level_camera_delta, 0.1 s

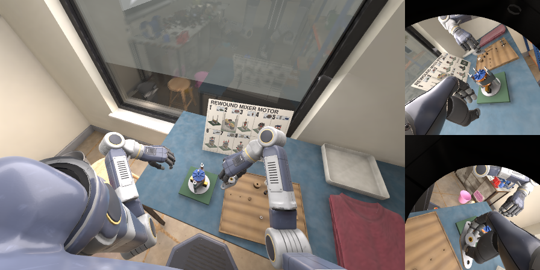R 118 592 256, 1 100 0, -96 1 -28, 24, tips 15 27 124, 24 65 125, 5 65 125, -10 42 56, -22 42 51. L -160 610 319, 20 98 3, -97 21 -13, 19, tips 15 -30 125, 21 -64 125, 4 -65 126, -12 -65 122, -28 -67 109. Base. Camera 765, 0 77 63, 100 0 0

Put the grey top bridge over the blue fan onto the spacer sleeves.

R456488514500483501485t502521493i498490497m500492497r500500500l501499501 L500500500t500500500i500500500m500500501r500500500l500500500 B500500500
